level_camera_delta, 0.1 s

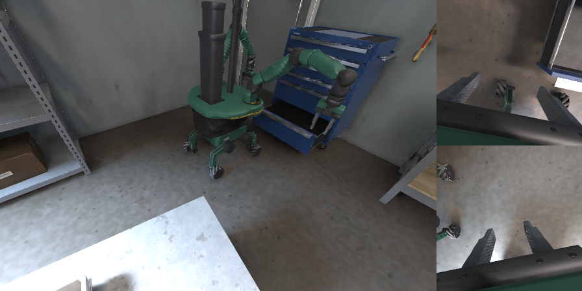R 532 501 763, 0 100 6, 79 4 -61, 55. L 309 667 1728, 0 100 0, 62 0 -78, 110. Base. Camera 1166, 3 64 77, 100 -4 0

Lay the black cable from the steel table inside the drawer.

R484492473492494500500 L500500500500500500500 B500500500
